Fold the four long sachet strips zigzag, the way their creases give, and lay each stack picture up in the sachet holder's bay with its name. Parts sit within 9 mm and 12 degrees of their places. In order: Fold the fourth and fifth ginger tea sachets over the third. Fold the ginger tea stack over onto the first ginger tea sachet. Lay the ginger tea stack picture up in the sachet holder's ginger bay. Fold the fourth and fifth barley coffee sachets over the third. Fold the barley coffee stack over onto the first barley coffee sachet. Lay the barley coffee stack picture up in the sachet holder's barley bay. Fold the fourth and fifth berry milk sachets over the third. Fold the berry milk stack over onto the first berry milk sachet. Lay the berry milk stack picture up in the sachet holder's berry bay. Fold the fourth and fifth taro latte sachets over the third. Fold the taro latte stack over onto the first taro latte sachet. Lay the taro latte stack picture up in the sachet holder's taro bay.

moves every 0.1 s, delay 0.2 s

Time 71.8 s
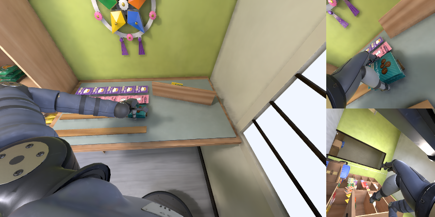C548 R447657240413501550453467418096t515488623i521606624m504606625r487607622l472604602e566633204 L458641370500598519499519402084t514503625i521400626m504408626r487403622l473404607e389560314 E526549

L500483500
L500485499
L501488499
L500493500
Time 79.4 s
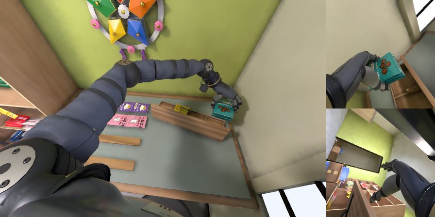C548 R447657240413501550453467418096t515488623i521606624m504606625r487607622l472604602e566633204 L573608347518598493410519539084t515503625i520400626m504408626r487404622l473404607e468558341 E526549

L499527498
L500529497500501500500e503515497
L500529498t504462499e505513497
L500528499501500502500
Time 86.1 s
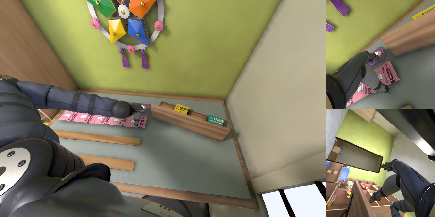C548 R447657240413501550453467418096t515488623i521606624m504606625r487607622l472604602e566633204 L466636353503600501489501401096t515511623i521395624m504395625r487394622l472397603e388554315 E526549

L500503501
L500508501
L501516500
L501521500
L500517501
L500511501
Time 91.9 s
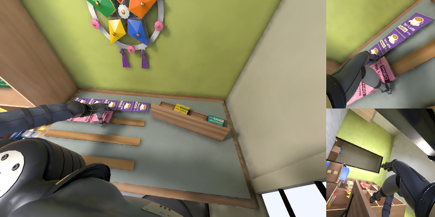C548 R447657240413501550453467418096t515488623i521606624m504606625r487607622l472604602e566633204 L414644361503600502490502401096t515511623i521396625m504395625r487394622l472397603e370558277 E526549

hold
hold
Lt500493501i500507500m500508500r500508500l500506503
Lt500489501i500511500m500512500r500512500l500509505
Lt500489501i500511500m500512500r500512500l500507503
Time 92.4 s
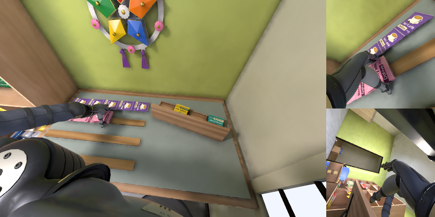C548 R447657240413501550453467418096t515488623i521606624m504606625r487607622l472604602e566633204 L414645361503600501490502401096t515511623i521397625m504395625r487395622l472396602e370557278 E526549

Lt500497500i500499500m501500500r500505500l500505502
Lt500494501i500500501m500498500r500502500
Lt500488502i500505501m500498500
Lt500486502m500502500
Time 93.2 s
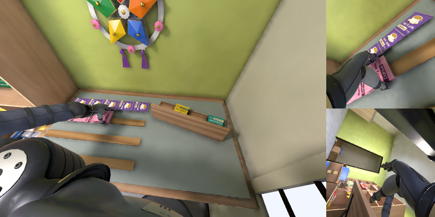C548 R447657240413500550453467418096t515488623i521606624m504606625r487607622l472604602e565633204 L414645361503600501490502401079t516499625i521406626m504406625r487406621l472405607e370557278 E526549

L500496500l500502501
L500486500m500501500l500501500
L498477501
L496472500
L492469500
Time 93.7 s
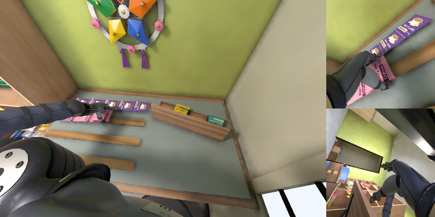C548 R447657240413501550453467418096t515488623i521606624m504606625r487607622l472604602e566633204 L414641361503600501490502401078t516499625i521406626m504406625r487406621l472406608e370556277 E526549

L486466501
L479465502t497487500r500504500e498497482
L471466503
L463470504
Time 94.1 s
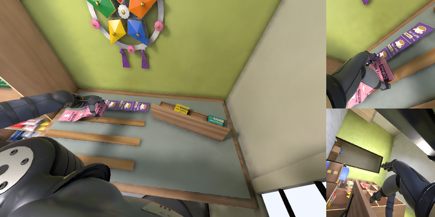C548 R447657240413500550453467418096t515488623i521606624m504606625r487607622l472604602e565633204 L409627361503600501490502401078t517499625i521406626m504406625r487406621l473407608e369553270 E526549

L456476504
L451487505e499501489
L449499505e500506496
L452511504e500507501
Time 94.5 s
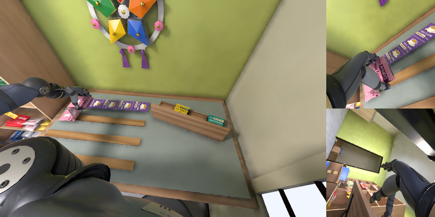C548 R447657240413500550453467418096t515488623i521606624m504606625r487607622l472604602e566633204 L391615363503600501490502401078t516500625i520406626m504406625r487407621l473407608e368551263 E526549

L457521504e500507507
L464527503e501509508
L471530503e501511511
L479530502e501510512
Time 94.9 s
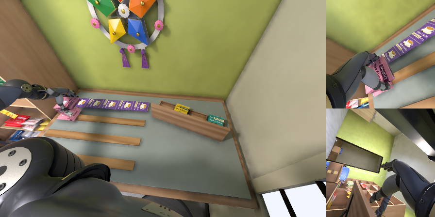C548 R447656240413501550453467418096t515488623i521606624m504606625r487607622l472604602e566633204 L371621365504600501490501401078t516500625i520406626m504406625r487407621l473407608e368553263 E526549

L485529501
L490525501
L494523500
L497517500
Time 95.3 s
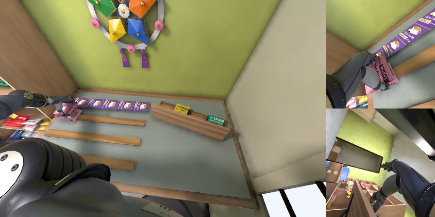C548 R447657240413501550452467418096t515488623i521606624m504606625r487607622l472604602e566633204 L363633366504600501490501401078t516500625i520406626m504406625r487407621l473407608e369558268 E526549

L499507500
L500501499
hold
hold
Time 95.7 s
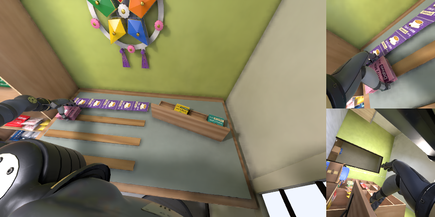C548 R447657240413501550452467418096t515488623i521606624m504606625r487607622l472604602e566633204 L361640366503600501490502401079t516500625i520406626m504406625r487407621l473407608e369561270 E526549

hold
Lt499490501i501505500
Lt499497500i500502500r500501500
L500499500t500501500i500499500m500499500r500499500
Lt500502500i500497500m500497500r500498500l500498499
L501501500501499501500t500502500i500496500m500496500r500496500l500496498
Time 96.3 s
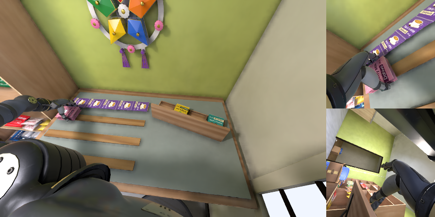C548 R447657240413501550453467418096t515488623i521606624m504606625r487607622l472604602e566633204 L361640366503600501490502401079t516501624i521407626m504406625r487407621l473407608e369561270 E526549

L502502499503499504500t500503500i500498501m500495500r500495500
L503503498506499507500t500512498i500488497m500488499r500489499l499484491
L503502499508498509500i500490497l498482490
L502501499508498509500t500507498i500491497r500492499l499488494e499484499
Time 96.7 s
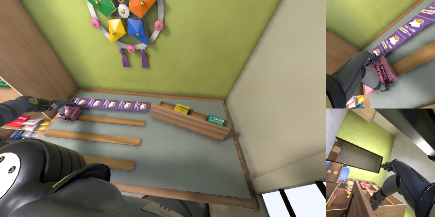C548 R447657240413501550453467418096t515488623i521606624m504606625r487607622l472604602e566633204 L361641366500600503491503400087t516504624i521402626m504402625r487403621l473407608e369560270 E526549

L504501499507500507500i500498499r500495500l499497498
L504502499506500506500
L503502499505499505500e500513487
L502500500504499505500
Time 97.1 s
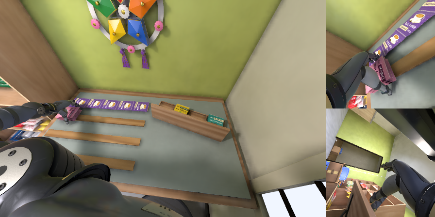C548 R447657240413500550453467418096t515488623i521606624m504606625r487607622l472604602e566633204 L362642366488598515491514401096t516514622i521391623m504392624r487392620l472393600e369554268 E526549

L502501500503500504500
hold
hold
hold
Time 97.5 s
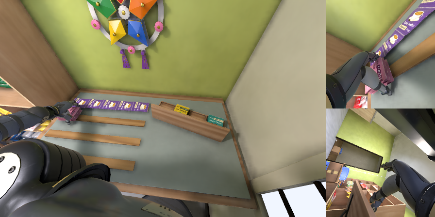C548 R447658240413500550453467418096t515488623i521606624m504606625r487607622l472604602e565633204 L363643366481596520491519402096t516514622i521393623m504392624r487391621l472393601e369562263 E526549

Lt499493503i500506503m500507501r500509501l500505503
Lt499488503i500510503m500512501r500513501l500509505
Lt500489502i500510502
Lm500505500
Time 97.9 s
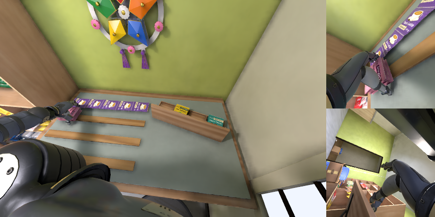C548 R447658240413501550453467418096t515488623i521606624m504606625r487607622l472604602e565633204 L363643366481596521491520402096t515513622i521394624m504393625r487393621l472394601e369563262 E526549

Lt500502500i500498500m500505500r500505500
Lt500495501i500502500m500501500l500503502
Lt500479502i500511502m500505500l500504502
Lt501463500i500520502m500507500
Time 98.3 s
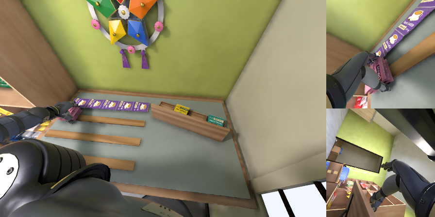C548 R447658240413501550453467418096t515488623i521606624m504606625r487607622l472604602e565633204 L363643366481596521491519402086t515504624i521402625m504404625r487403622l472402605e369563262 E526549

Lt501460498i500521502m500509500r501507500
Lt502461497i500521501r501508501l500501501
Lm500509499
Lr500508501
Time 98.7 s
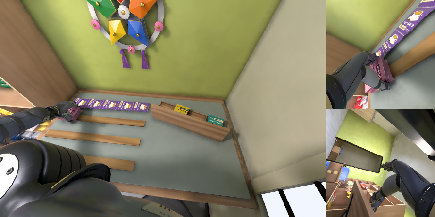C548 R447658240413501550453467418096t515488623i521606624m504606625r487607622l472604602e565633204 L363643366481596521491519402081t515501625i521404626m504407625r487406621l472406607e369563262 E526549

Li499517501r500507500
Lt501463498m500507500
Lt501465498i500515501
Lt501467499i500514502m500506500
L500498499t501468499
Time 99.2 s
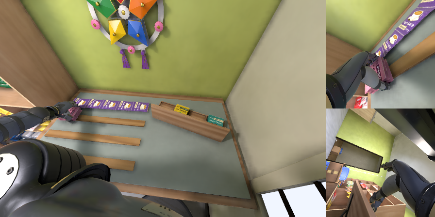C548 R447658240413501550453467418096t515488623i521606624m504606625r487607622l472604602e565633204 L363643366481596521491519402079t516501625i521406625m504407625r487407622l472408608e369563263 E526549

L500497499i500514502
L500495500t500467499i500516502
L501492500t500466498i500517501m500507500
L501488500
L500485500t499465498i500517501
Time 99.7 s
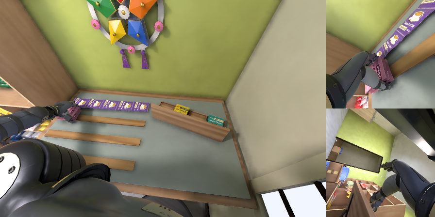C548 R447658240413501550453467418096t515488623i521606624m504606625r487607622l472604602e565633204 L363641366481596521491520402080t516501625i521404626m504407625r487407622l472408608e369562262 E526549

L500483500
L500484500t499467499i500513502m500506500
L500486500t499469499
L501490500
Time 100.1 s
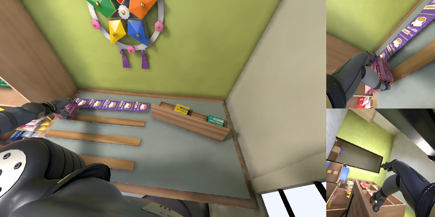C548 R447658240413501550453467418096t515488623i521606624m504606625r487607622l472604602e565633204 L363635366481596521491520402079t516501625i521406625m504408625r487407621l472408608e368558261 E526549

L501495500i500515501
L500498500t499467499i500516501
hold
hold
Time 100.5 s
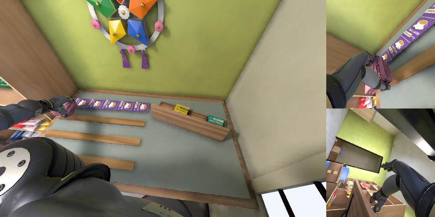C548 R447658240413501550453467418096t515488623i521606624m504606625r487607622l472604602e565633204 L363632366481596521491519402080t515501625i521406626m504407625r487407621l472408608e368555260 E526549

L503496500t500468499i500513502
L506491500t500469500
L512484501500499500500
L518477502
L523469502500498500500t500466498i500516501
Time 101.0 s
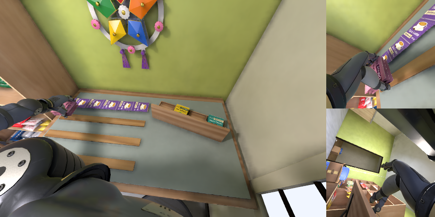C548 R447658240413501550453467418096t515488623i521606624m504606625r487607622l472604602e565633204 L364631366481596521491519402080t515501625i521405626m504407625r487407621l472408608e368555260 E526549

L528463502500497500500t500464498i500517501m500507500e500503493
L531458503500495500500r500507500e500504498
L532457504500493500500t500465498i500515501e500503505
L533457505500491500500t500466499e500501514
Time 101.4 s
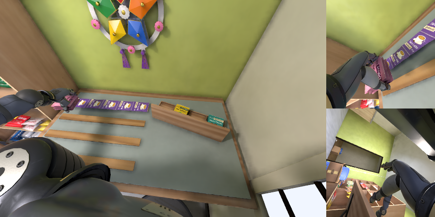C548 R447658240413501550453467418096t515488623i521606624m504606625r487607622l472604602e566634204 L372619367480596521493520402080t515501625i521406626m504408625r487407621l472408608e369556257 E526549

L534458506499490500500t499467499i500513502m500506500e500500523
L534459510499490500500t499469499e501498533
L535462514500490501500e503498541
L535467521500490501500
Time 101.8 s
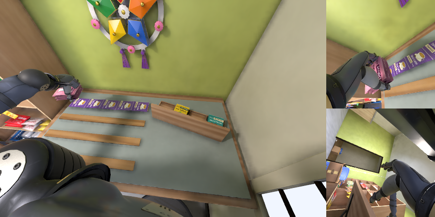C548 R447657240413501550453467418096t515488623i521606624m504606625r487607622l472604602e566633204 L386601368478596518505520402079t515501625i521406625m504408626r487407621l472408608e368556262 E526549

L535472527500490500500t500466498i500517501
L533480532499490500500
L532486534499490500500
L536490530500490500500t500466499i500514502
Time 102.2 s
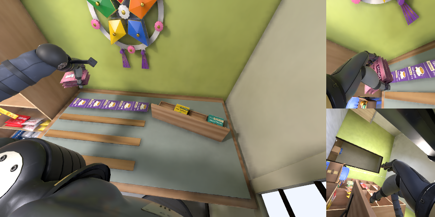C548 R447657240413500550452467418096t515488623i521606624m504606625r487607622l472604602e566633204 L403584377475596514522520405080t515501625i521405626m504408626r487407621l472408608e371554283 E526549

L541491523501490501500t500468499i500513501
L547492515500490501500t499469499i500513501
L551492509500490500500
L553493504500490500500t499470500m501505500
